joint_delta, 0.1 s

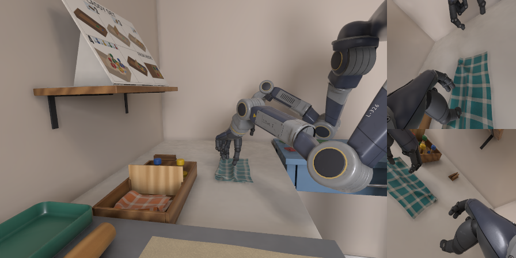R joints 80 35 -49 99 51 -89 -31, 437 -408 904, 0 0 -100, 97 26 0, 60, tips 15 9 125, 24 84 126, 7 84 125, -10 40 66, -21 39 59. L joints -11 38 -41 77 24 -64 -3, 489 -154 854, 8 -4 -100, -57 81 -8, 45, tips 15 -17 124, 24 -77 125, 7 -77 125, -10 -41 66, -21 -39 59. Torso joints 579. Base. Camera 444 668 1114, 21 -96 -17, -98 -21 -3

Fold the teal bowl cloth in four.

R500499499500499501500499t500500500l500500500 L503532485461594502403499t500500500i501500500m499500500r500500499l499500500 B500500500
